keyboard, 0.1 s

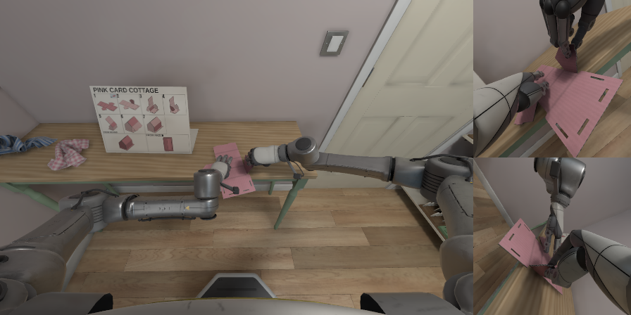R 57 553 447, -37 82 43, -93 -32 -18, 0, tips 17 39 133, 19 51 133, 7 49 68, -11 47 60. L -53 612 399, 2 99 12, -14 13 -98, 40, tips 30 -104 102, 29 -155 105, 5 -166 110, -19 -156 105. Base. Head 0 49. Camera 608, 0 75 66, 100 0 0

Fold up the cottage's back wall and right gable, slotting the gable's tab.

R> a2 w8 e1 l3 L> a4 w1 e2
